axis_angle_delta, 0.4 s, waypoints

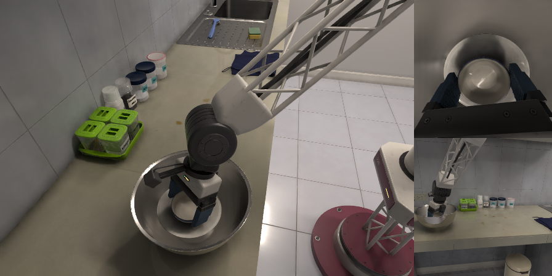R 776 497 86, 21 28 -94, 80 -60 0, 83. Camera 638 800 592, 21 -71 -68, -97 -26 -2

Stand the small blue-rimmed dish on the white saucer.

position: 0.0 0.0 0.0; rotation: -0.75 0.52 0.41 0.1; gripper: 9.4
